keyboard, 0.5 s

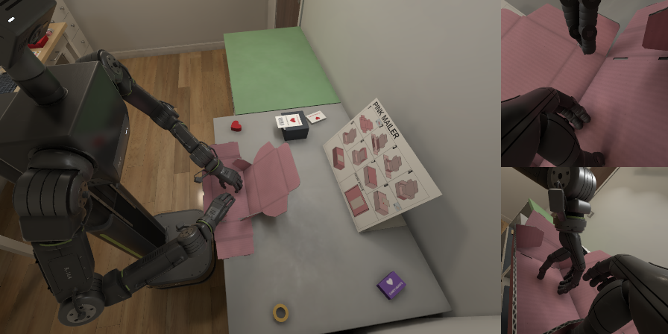R -125 793 360, 21 87 44, 39 -49 78, 76, tips 11 -6 104, 18 83 105, 3 83 105, -11 83 102, -23 82 89. L -105 852 468, 0 100 0, -96 0 29, 39, tips 12 -13 104, 18 -65 105, 4 -65 105, -11 -66 102, -23 -68 92. Base. Camera 867, -2 83 56, 100 3 0

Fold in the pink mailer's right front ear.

R> a10 r18 w14 e2 x3 thumb 2 1 0 L> z5 index -1 0 0
